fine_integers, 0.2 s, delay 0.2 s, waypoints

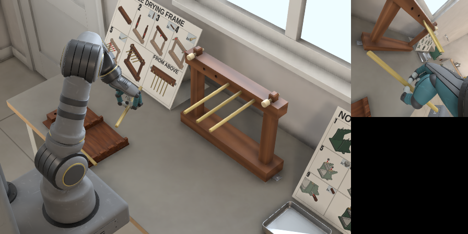R 381 149 181, -9 0 -100, 42 -91 -4, 2, tips 14 27 91, 16 45 92, 6 37 54. Base. Camera -356 -891 1280, 49 56 -67, 74 -67 -2
38087,14854,18149,-30451,-6729,1324,174,1448,2658,9055,1611,4459,9194,567,3725,5375,0,0,0

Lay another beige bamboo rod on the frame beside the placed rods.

41981,8738,21456,-31747,-2749,624,0,1491,3067,8912,1624,4077,8955,565,3629,5454,-2,-46,0
